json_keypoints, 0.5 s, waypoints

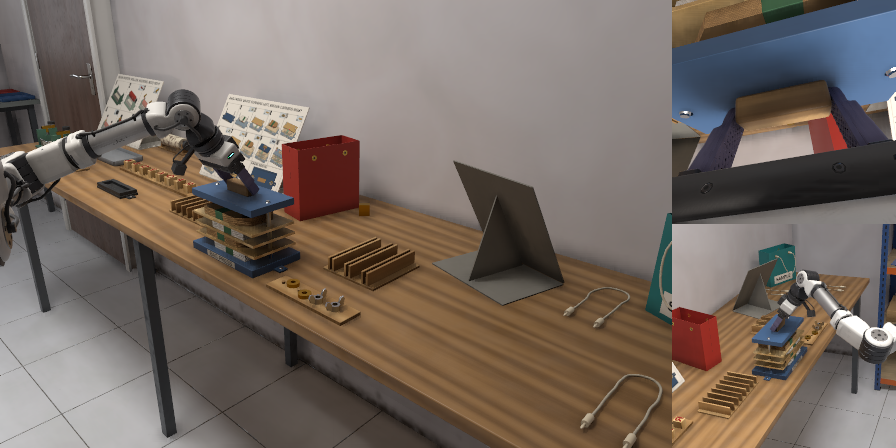R 818 55 172, 55 -8 -83, 13 99 -1, 80. Base. Camera -11 -850 550, 74 56 -37, 60 -80 -1
{"arm": {"points": [751.5, 64.7, 271.9, 811.2, 5.2, 173.0, 824.4, 104.1, 171.8]}, "base": [0.0, 0.0, 0.000]}

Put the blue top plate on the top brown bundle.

{"arm": {"points": [751.5, 64.8, 261.4, 811.2, 9.6, 162.4, 823.2, 98.6, 160.7]}, "base": [-0.1, 0.3, 0.000]}
